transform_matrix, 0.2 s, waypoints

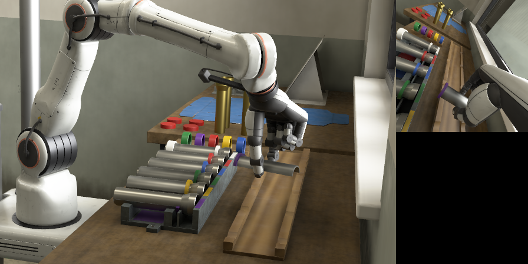R 604 -52 101, 1 3 -100, 34 94 3, 21, tips 21 37 176, 22 95 177, 9 64 89, -15 60 80, -31 59 73. Camera 750 -1450 495, -20 95 -23, 97 22 5
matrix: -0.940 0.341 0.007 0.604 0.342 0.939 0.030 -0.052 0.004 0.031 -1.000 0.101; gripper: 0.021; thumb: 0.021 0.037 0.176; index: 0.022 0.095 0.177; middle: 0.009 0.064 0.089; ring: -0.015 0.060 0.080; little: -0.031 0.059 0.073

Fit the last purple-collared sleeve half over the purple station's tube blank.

matrix: -0.818 0.575 0.021 0.596 0.575 0.818 0.027 -0.061 -0.002 0.034 -0.999 0.111; gripper: 0.006; thumb: 0.023 0.050 0.173; index: 0.023 0.082 0.174; ring: -0.015 0.061 0.079; little: -0.030 0.059 0.073
